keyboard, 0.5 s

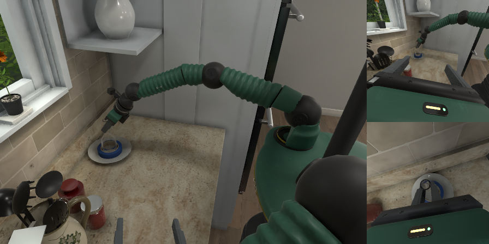R -324 665 917, -57 80 18, 30 0 95, 17. L -60 497 327, -20 21 96, 96 21 15, 110. Base. Camera 805, 2 56 83, 100 -3 0

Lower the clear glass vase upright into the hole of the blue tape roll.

R> f11 x9
